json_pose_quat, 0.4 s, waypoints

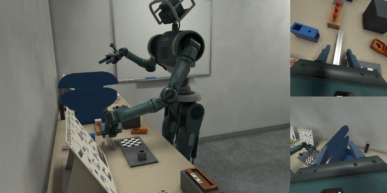R 446 -288 408, 81 51 -30, 53 -85 0, 66. L 508 163 37, -1 -74 -67, -100 2 -1, 53. Base. Camera 687 1405 526, -30 -93 -22, -95 31 -3
{"right": {"position": [0.446, -0.288, 0.408], "rotation": [0.163, -0.775, -0.222, -0.569], "gripper": 0.066}, "left": {"position": [0.508, 0.163, 0.037], "rotation": [0.288, 0.638, -0.654, 0.286], "gripper": 0.053}, "base": [0.000, 0.000, 0.000]}

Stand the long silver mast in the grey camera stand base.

{"right": {"position": [0.445, -0.288, 0.409]}, "left": {"position": [0.506, 0.155, 0.012], "rotation": [0.287, 0.642, -0.651, 0.287]}, "base": [0.000, 0.000, 0.001]}
